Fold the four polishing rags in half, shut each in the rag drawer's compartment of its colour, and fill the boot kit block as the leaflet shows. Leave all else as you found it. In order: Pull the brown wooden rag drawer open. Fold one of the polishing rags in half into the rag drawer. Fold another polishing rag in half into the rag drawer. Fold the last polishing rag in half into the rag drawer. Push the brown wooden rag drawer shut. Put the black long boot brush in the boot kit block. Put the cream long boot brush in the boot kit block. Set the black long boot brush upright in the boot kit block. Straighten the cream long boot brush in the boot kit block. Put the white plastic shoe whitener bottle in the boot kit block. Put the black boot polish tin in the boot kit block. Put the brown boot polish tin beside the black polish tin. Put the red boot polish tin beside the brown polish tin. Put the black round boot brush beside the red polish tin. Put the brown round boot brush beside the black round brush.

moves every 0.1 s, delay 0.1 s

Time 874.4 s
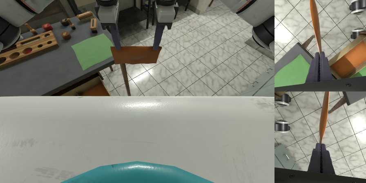C566 R525582344501600499504501600002e582531305 L479582345500600501497501400002e414531304 E500566

B500500579
B500500576
B500500572
B500500567
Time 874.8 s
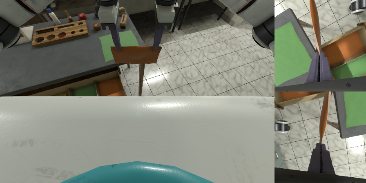C566 R525582344501600499504501600002e582531304 L480582345500600501497501400002e415531304 E500566

B500500562
B500500557
B500500550
R501500500 L501500500 B500500543
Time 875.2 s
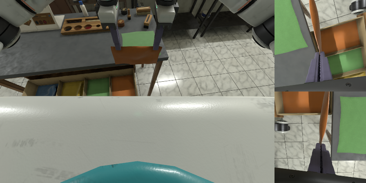C566 R525582344501600499504501600002e583531303 L480582345500600501497501400002e415531305 E500566

B500500535
B500500527
B500500518
R501500500 B500500509
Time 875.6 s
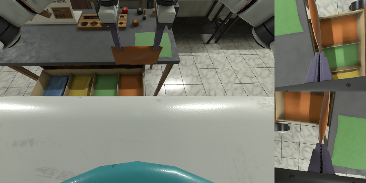C566 R525582344501600500504500600002e584531302 L480582345500600501497501400002e417531306 E500566

L501500501
hold
hold
hold
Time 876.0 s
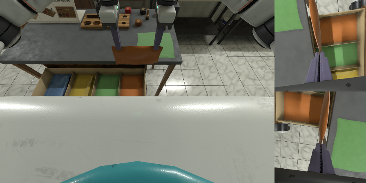C566 R525582344501600500504500600002e585531302 L480582345500600501497501400002e418531307 E500566

hold
hold
hold
hold
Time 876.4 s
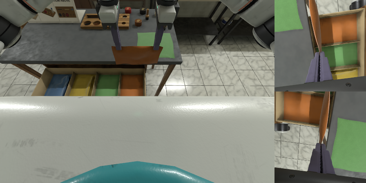C566 R525582344501600500504500600002e585531302 L480582345500600501497501400002e418531307 E500566

R500500498500501500500 L500500500500501500500
R501500496500502500500e504495499 L501500500500502500500
R501500493500504500500e506492498 L502500499500504500500e500498501
R501500490500506500500e508494497 L502500499500506500500e501501501
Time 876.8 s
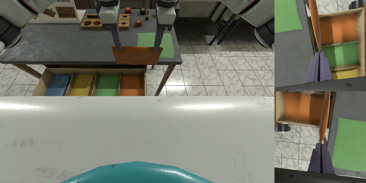C566 R526583342501600500507500600002e586530301 L480583345500600501494501400002e418531307 E500566

R501500486500508500500e508498497 L503500499500509500500
R501500484500509500500 L504500499500510500500
R501500480499511500500 L505500499500512500500
R501500479499513500500 L505499499501513500500
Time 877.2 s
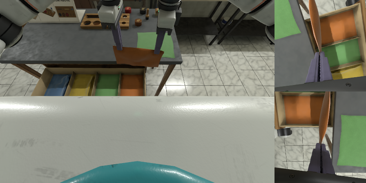C566 R526582335501600500522500598002e590529300 L482582344500600500479500402002e419531307 E500566

R501500479500513500500 L506500499501513500500
R500500478500513500500 L506500499500514500500
R499500478499514500500 L507500499500514500500
R499500479499514500500 L507500499500514500500
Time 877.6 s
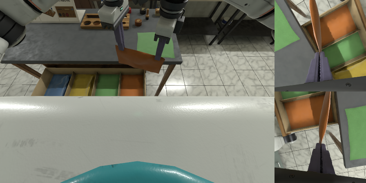C566 R525582325501600500541500591002e594530298 L484582344500600501459501409002e421531307 E500566

R499500480499514500500 L508500498500514500500
R498501481499513500500 L509501498500513500500
R497502481499513500500 L509502499500513500500
R497502481500514500500 L509502500500514500500
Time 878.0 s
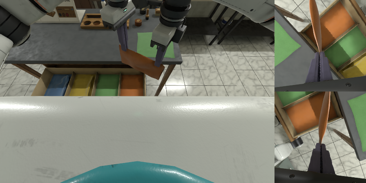C566 R524582316500600499559500581002e595530298 L488582343500600501441501420002e424531308 E500566

R496503482500514500500e501497500 L509503499500514500500
R495504483500514500500 L509504499500514500500
R494506484499514500500 L510506499500514500500
R494507485499513500500 L510508499500513500500
